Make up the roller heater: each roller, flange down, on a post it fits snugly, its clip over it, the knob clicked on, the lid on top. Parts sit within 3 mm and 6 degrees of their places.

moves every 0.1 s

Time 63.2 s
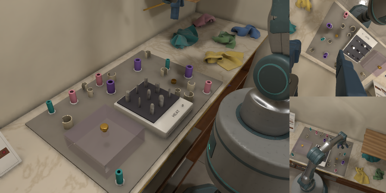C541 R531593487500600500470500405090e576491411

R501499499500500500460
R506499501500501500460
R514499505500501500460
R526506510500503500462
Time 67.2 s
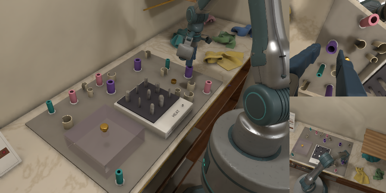C541 R556657498500600500461500408049e578527432

hold
hold
R501501499
R501506499
R501513498501499499500
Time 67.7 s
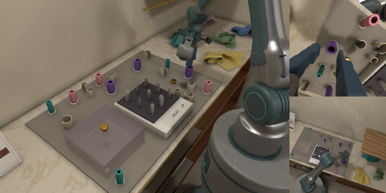C541 R557658498500600500461500408049e578528433

R501519498
R501521499
R502517500
R502512500
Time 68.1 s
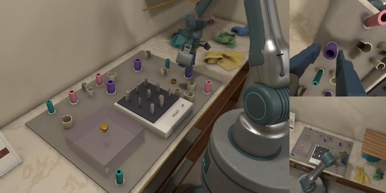C541 R557667498501600500461501408049e576531437

hold
hold
R500499499
hold
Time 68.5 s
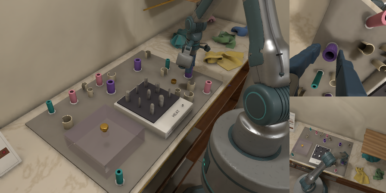C541 R557668498501600501461501408049e576532438

hold
hold
R501498499500500500460
R501498499500500500460
R501499500500500500460
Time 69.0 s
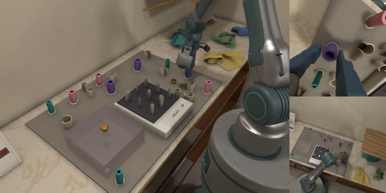C541 R557668498501600500461501408038e576532438

R501499499500500500462
hold
hold
R500495498
R499487495
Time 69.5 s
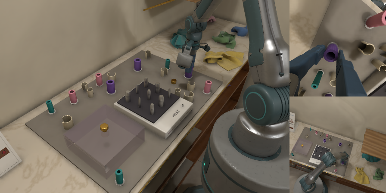C541 R557668498501600500461501408037e576532438

R493477486
R486469473500501500500
R479467462
R476469456500501500500
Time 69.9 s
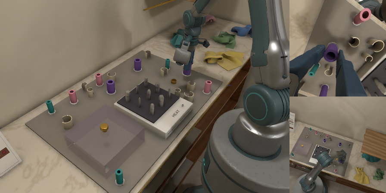C541 R552657489501600501461501408037e576524426

R475473454499501500500
R475476453499502501500
R474478453499502501500
R474479452
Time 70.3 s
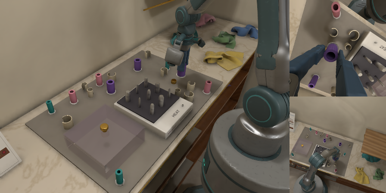C541 R541647471501600501458502409037e576517410

R473480451499501500500
R473481450499502500500
R473483450
R473484450499501501500
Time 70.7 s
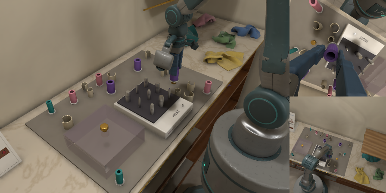C541 R530640451502600502457502410037e577513397

R473487451499501501500
R473489452499501501500
R476494457498501501500
R482499466498501501500
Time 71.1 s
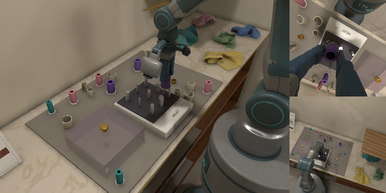C541 R519636432502600502455502410037e579511389

R489506478
R495510490
R499509497
R500504500
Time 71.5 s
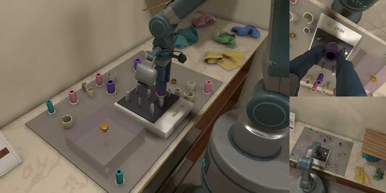C541 R516639427501600500455501411037e576512389

R501500500
hold
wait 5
R502503500500500502500
R504507500499500504500
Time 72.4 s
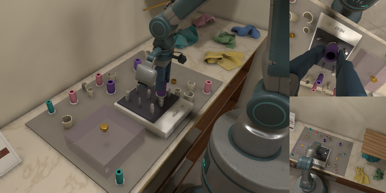C541 R516640427500600500455500411037e576512389

R504514500
R502518500
R500526499
R500529499
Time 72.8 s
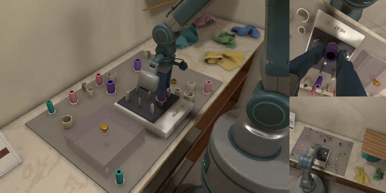C541 R516648427498600499455498411037e572513392

R501525499
R502516499
R502506499
hold
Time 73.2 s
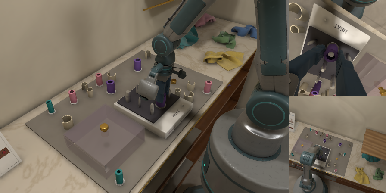C541 R516655427497600500455498411037e567515396

hold
R501499499500500500500
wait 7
R501499499500500500514
R501500499500500500509
R501500498
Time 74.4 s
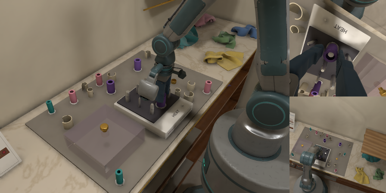C541 R516656427497600500455499411049e567515396

hold
R500497499
R500488498
R498479494
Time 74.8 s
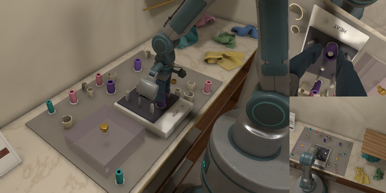C541 R516653427497600500455498411046e568515395

R493471482500501500500
R487470469
R481475456
R477484448
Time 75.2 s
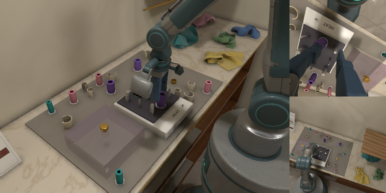C541 R510642413498600500454499411046e574512387

R476492445
R476496444499500499500
R476500444
R475503444
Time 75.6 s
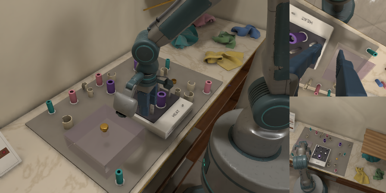C541 R499641391499600501454500411046e571512381

R476506444499500500500
R476507444
R476510445499500500500
R476512445
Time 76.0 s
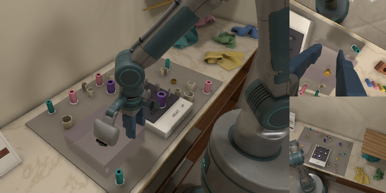C541 R489645369500600501454501411046e561515375

R476516446499501500500
R478519449
R481524457
R486525468
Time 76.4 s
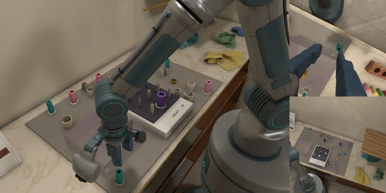C541 R480653349500600502453502412046e548522366

R493522482
R498516494
R501508500499500500500
hold
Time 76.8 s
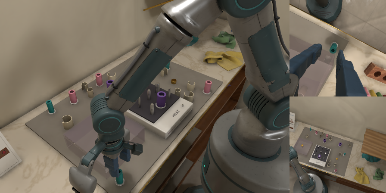C541 R479659346501600501453501412046e542525363

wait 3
R501499501
R501499502
hold
hold
R502499501
hold
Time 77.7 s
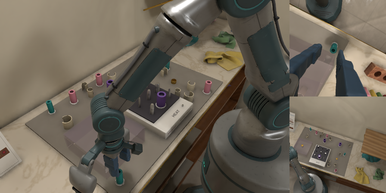C541 R479659347500600501453501412046e542525363

R502500501
R502505501
R503511501
R503516501
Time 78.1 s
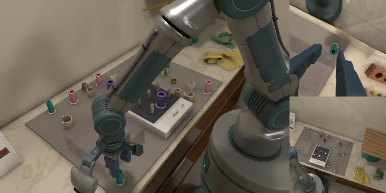C541 R479662347501600501453501412046e541526363

R502516501
R501513501
R501508501
hold
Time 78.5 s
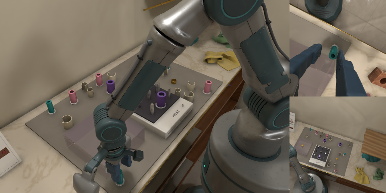C541 R480668347501600501453501412046e537529362

hold
hold
hold
R501499501500500501460
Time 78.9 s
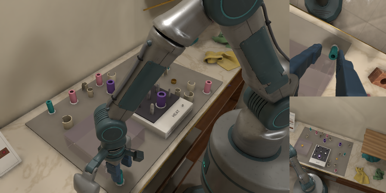C541 R480668347500600501453501412046e537529362

R501499501500500501460
R502499501499500500460
R502498501499500500475
R501497501500500500500
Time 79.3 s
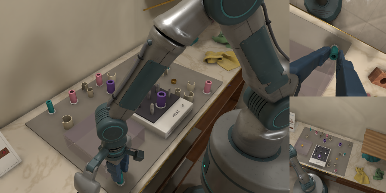C541 R480668347500600500453500412022e537529362

R501489500
R501478500
R501464502
R502455506
